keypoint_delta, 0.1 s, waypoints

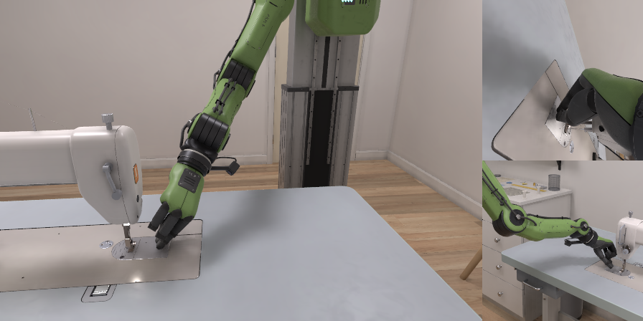R -147 328 472, -55 83 -11, 14 -5 -99, 0, tips 13 40 124, 17 51 125, 6 43 72, -10 41 64. Camera 1102, 0 35 94, 100 1 0

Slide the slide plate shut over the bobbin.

R498496502501500500501501500t502495500i499508501m500500501r500500501
